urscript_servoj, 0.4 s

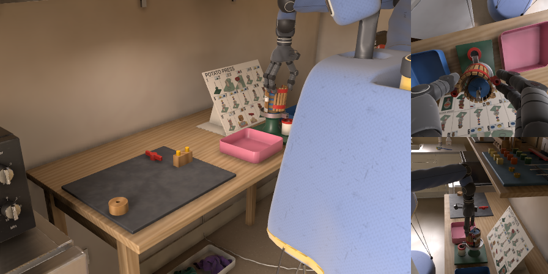R joints 147 58 -137 114 -83 27 55, 634 -468 221, 0 2 -100, 16 99 2, 78, tips 0 -55 177, 15 45 178, -15 48 178. Torso joints 560. Base. Camera -376 844 645, 70 -61 -37, -66 -75 0
servoj([2.5734, 1.0197, -2.3925, 1.9853, -1.4564, 0.4696, 0.9515])
rq_move(124)
set_thumb([0.000, -0.055, 0.177])
set_index([0.015, 0.045, 0.178])
set_middle([-0.015, 0.048, 0.178])
set_torso([0.560])
set_base([0.000, 0.000, 0.0000])

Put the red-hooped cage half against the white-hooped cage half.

servoj([2.5657, 1.0137, -2.3897, 1.9805, -1.4527, 0.4628, 0.9524])
rq_move(129)
set_thumb([0.000, -0.053, 0.177])
set_index([0.015, 0.044, 0.178])
set_middle([-0.015, 0.045, 0.178])
set_base([0.000, 0.000, 0.0001])
